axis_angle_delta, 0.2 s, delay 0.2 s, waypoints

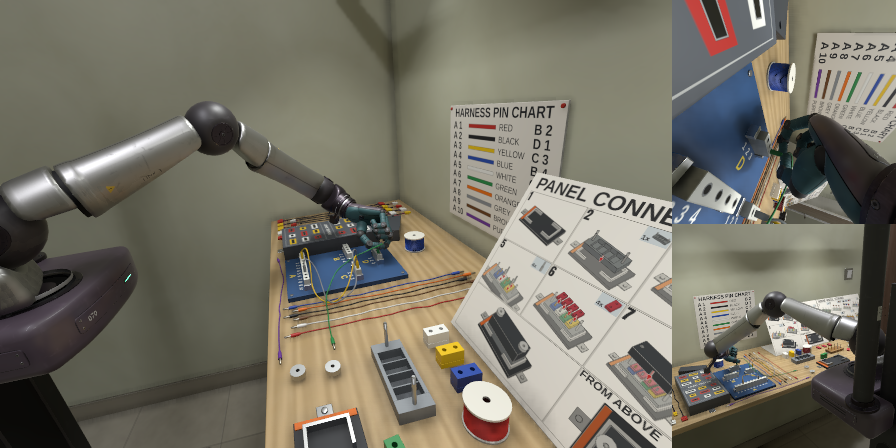R 684 198 54, 0 -79 -62, 100 -1 1, 0, tips 16 41 105, 23 49 106, 6 44 69, -10 41 61, -22 40 55. Base. Camera 482 -495 405, 13 93 -35, 98 -18 -12

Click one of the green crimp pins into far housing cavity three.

position: -0.1 0.2 -0.8; rotation: -0.24 0.82 0.52 0.6; gripper: 0.1; thumb: 0.3 0.9 -0.4; index: -0.1 -0.8 -0.5; middle: 0.0 0.0 -0.1; ring: -0.1 0.0 -0.1; little: 0.0 0.0 -0.1
base: 0.0 0.0 0.1
